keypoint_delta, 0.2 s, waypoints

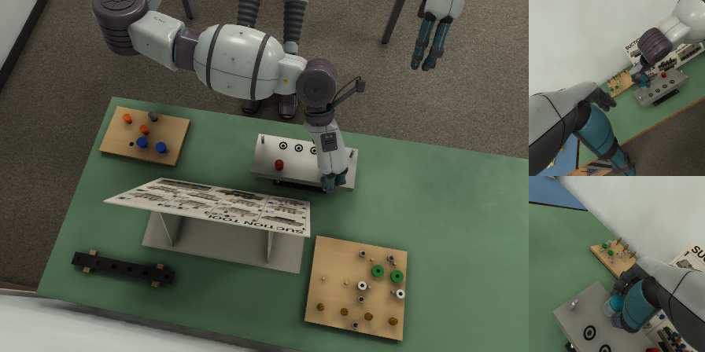R 131 870 344, 0 100 0, 18 0 -98, 26, tips 14 33 153, 33 81 154, 9 77 154. L 326 663 580, 0 100 0, 19 0 98, 119, tips 21 14 152, 30 -130 154, 6 -130 154. Base. Camera 1772, -3 93 36, 100 3 0

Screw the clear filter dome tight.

R503500500499500506500500497t502501500i500501500m500500500 L501500500 B500500500
